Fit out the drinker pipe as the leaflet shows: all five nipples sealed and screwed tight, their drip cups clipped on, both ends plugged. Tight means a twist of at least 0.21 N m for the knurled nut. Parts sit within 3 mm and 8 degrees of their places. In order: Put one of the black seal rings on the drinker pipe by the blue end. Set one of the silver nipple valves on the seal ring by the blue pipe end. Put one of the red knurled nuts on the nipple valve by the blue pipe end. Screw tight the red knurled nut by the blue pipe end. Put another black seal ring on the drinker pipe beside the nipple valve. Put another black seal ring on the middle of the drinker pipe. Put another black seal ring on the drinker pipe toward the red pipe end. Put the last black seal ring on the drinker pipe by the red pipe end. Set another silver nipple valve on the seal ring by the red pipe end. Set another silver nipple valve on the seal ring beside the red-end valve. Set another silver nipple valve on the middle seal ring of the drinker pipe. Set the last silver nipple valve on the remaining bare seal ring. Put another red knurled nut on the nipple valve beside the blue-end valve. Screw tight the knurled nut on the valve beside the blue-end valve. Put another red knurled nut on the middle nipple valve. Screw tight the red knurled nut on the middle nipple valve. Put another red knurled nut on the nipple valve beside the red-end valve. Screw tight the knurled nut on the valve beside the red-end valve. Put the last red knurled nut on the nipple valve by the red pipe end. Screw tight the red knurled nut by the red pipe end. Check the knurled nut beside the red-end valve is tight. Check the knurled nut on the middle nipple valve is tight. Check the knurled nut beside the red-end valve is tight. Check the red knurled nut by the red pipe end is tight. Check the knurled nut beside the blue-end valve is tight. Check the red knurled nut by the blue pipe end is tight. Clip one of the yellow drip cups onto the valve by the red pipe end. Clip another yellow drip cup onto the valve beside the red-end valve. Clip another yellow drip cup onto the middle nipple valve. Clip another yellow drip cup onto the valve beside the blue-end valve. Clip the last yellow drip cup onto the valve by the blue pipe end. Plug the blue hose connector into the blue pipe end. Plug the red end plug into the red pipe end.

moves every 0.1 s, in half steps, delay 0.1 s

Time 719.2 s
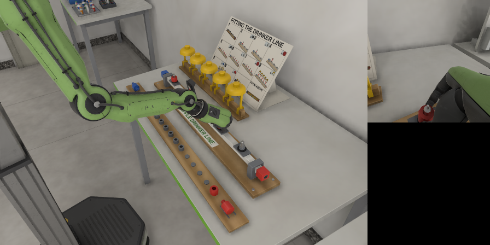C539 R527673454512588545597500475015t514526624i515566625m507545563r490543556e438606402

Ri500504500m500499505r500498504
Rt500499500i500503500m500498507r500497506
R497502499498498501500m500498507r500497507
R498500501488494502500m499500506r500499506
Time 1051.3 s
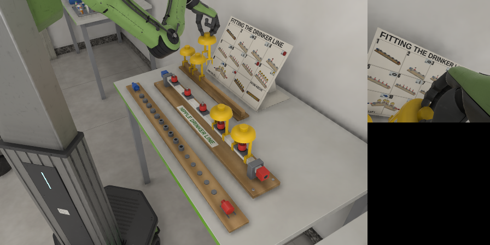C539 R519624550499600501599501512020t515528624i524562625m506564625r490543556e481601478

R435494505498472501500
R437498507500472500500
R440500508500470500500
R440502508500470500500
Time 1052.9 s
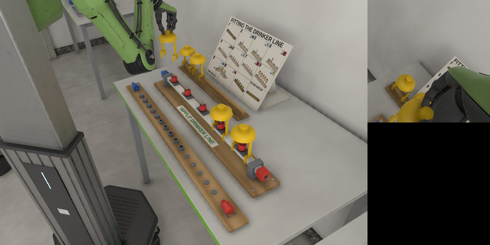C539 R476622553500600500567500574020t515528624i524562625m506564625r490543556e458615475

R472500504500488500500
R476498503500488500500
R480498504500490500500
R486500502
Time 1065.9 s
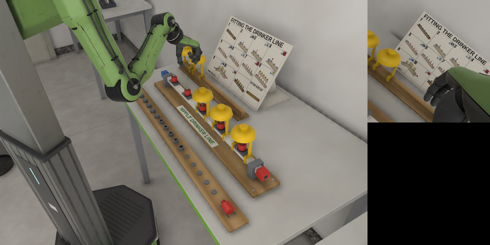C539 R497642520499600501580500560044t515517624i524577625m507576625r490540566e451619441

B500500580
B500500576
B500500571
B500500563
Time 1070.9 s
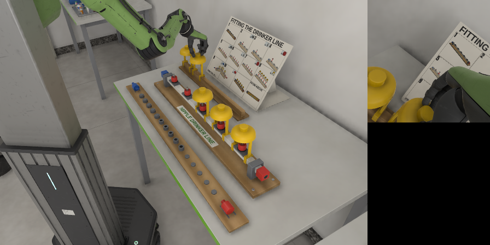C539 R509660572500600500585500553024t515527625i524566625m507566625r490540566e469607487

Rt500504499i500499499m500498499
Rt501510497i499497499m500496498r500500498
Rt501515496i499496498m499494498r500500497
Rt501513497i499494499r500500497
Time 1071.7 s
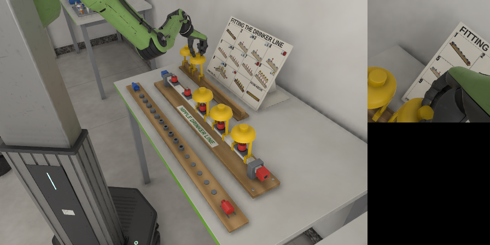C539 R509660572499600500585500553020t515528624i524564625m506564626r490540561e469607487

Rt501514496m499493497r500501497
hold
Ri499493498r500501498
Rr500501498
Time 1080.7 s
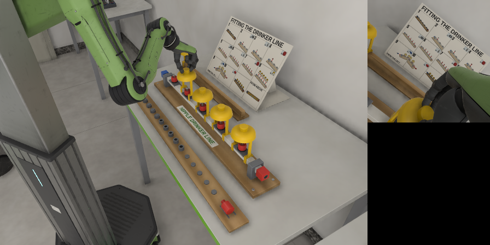C539 R496647512500600499585500553020t514528624i523563625m506564625r490543556e457614429

R499504498
hold
R498500501
hold
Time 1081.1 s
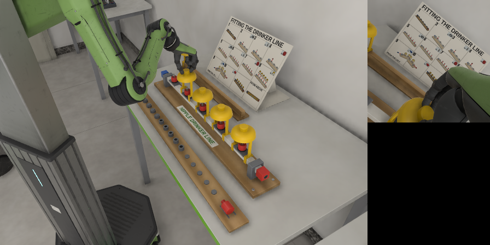C539 R496647511500600499585500553020t514528624i523563625m506564625r490543556e457614429

hold
R500504500502500499500
R502510499
R501512497
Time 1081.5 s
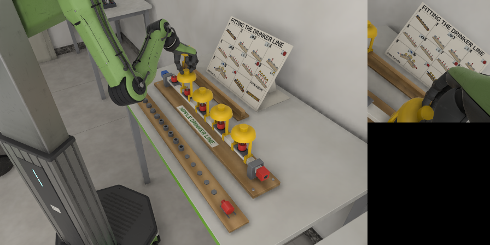C539 R496648512500600500585500553020t514528624i523563625m506564625r490543556e457614429

R499512498501500502500
R500512500
R500512500
R499512498503500501500
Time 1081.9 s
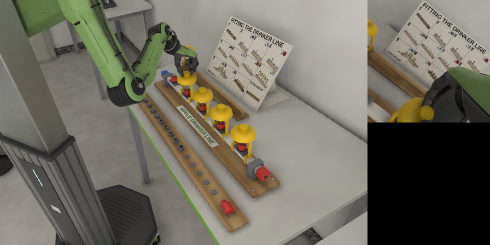C539 R497651511500600500585500553020t514528624i523563625m506564625r490543556e456614428

R499512498
R501510497
R502508499
R500508500
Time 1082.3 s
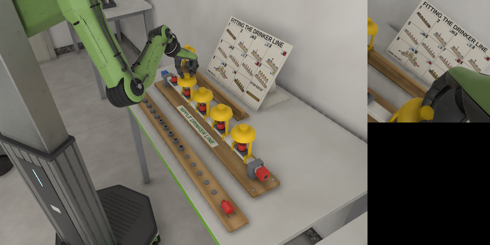C539 R497653511499600501585500553020t514528624i523563625m506564625r490543556e456614427

R501510497
R501510497
R501512497
hold
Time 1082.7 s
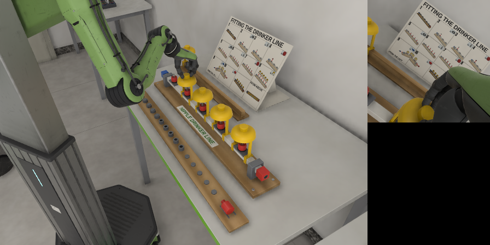C539 R496653511499600501585500553020t514529624i523564625m506564625r490543556e455614427

R503512497
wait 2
R503510497t503514496i499492498m501493497
R503506497
R503504497
R503500497
R501498497
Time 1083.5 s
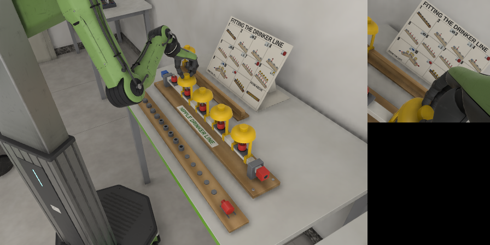C539 R496653511499600501585500553020t515529624i523564625m507564625r490543556e455615427

R501496497
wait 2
Rt501510498i499494499m500495499
Rt500503499i500498499m500498499
Rt500499500i500501500m500501500
Rt500498500i500502500m500502500
R500498500t500497500i500503500m500503500
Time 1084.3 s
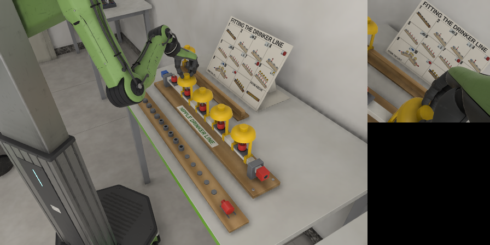C539 R497652511499600501585500553023t516527624i524565625m507565625r490543556e456614427

R500498500500500500500t500496500i500504500m500504500
Rt500491500i500509500m500509500r500498504
Rr500497506
Ri500506500m499506500r500498507
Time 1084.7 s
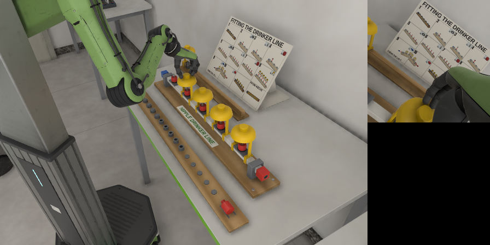C539 R497652511499600501585500553037t515521624i524572625m507572625r490541558e456614427

Rr500500506
Rr500500504
hold
hold
hold
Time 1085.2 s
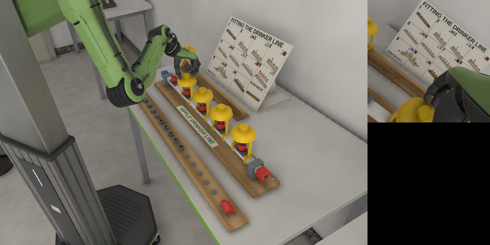C539 R497652511499600501585500553044t515517624i524576625m506576625r490540566e456614427

R500488500500502500500
R500476500500504500500
R500464500500506500500
R500464500500508500500
R500468500500508500500
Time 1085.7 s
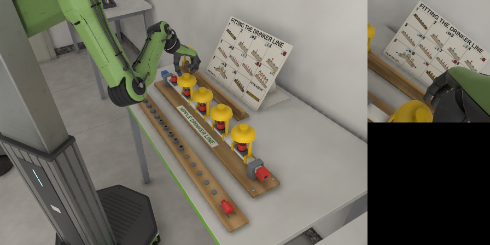C539 R497648511500600501586500551044t515517624i524576625m506576625r490540566e457614427

R500476500500506500500
R500484500
hold
hold
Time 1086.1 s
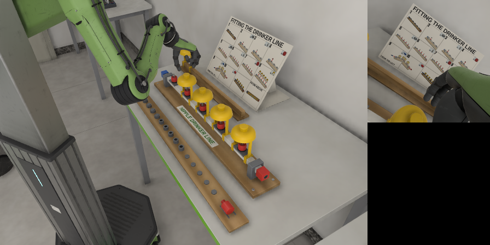C539 R497643511500600501588500547044t515517624i524576625m506576625r490540566e459614429

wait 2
B500500501
B500500509
B500500524
B500500542
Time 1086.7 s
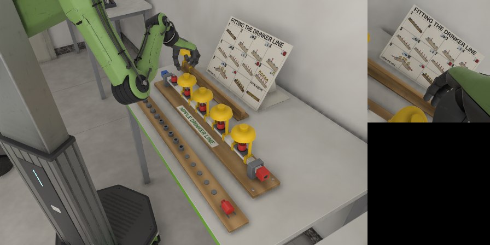C539 R496643512500600501587500549044t515517624i524576625m506576625r490540566e459614429

R499500503 B500500557
B500500568
R499500503 B500500572
B500500571
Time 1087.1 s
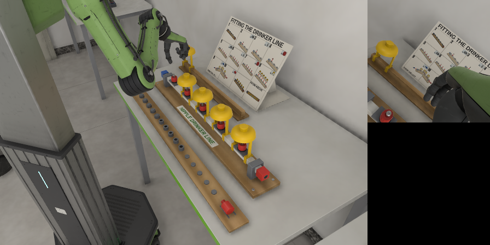C539 R484643531499600501578500562044t515517624i524576625m506576625r490540566e462614441

B500500564
B500500553
B500500539
B500500521
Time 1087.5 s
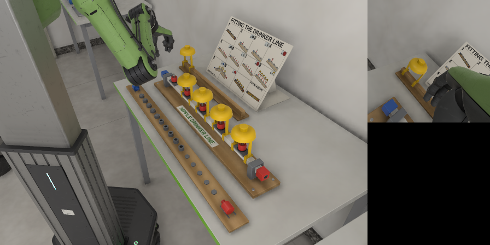C539 R470643547499600501566500575044t515517624i524576625m506576625r490540566e463614456

R501500497
hold
hold
hold
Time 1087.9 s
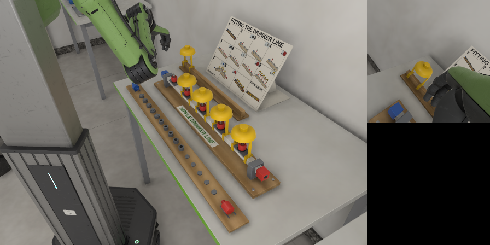C539 R468643549499600501565500576044t515517624i524576625m506576625r490540566e463614459

hold
R507502515500502500500
R515504529500504500500
R524508545500506500500
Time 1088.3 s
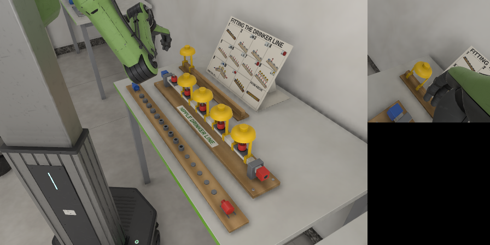C539 R469643551499600501565500576044t515517624i524576625m506576625r490540566e463614459

R532510555500506500500
R536510564500508500500
R540510569500506500500
R544510574500506500500
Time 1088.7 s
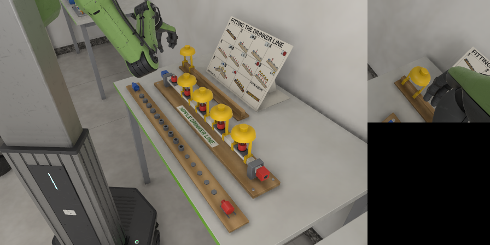C539 R475645562499600501569500572044t515517624i524576625m506576625r490540566e462614470

R546510576
R548510575502502499500
R550510575501502497500
R550510575
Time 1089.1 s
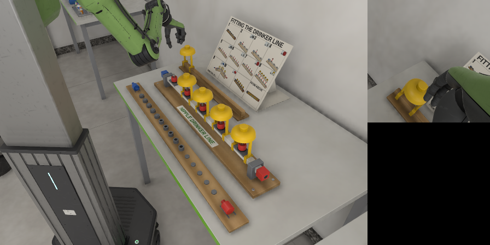C539 R484648578499600501571500571044t515517624i524576625m506576625r490540566e462612485

R546512574502500499500
R538516564502498499500
R532518551502496499500
R523522535502496499500
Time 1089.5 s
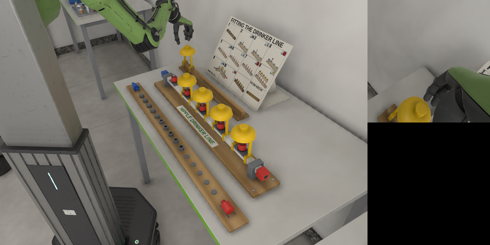C539 R493651592499600500570500571044t515517624i524576625m506576625r490540566e462607500

R515526521500496500500
R507526508500496500500
R503518503
R500510500502498499500
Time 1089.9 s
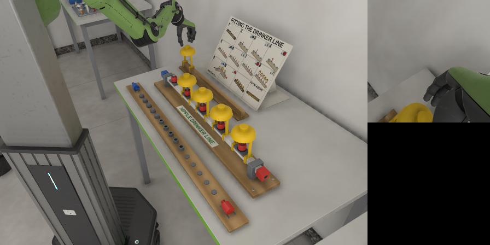C539 R495656596499600500568500573044t515517624i524576625m506576625r490540566e461604507

hold
hold
hold
R502504499
R505508496
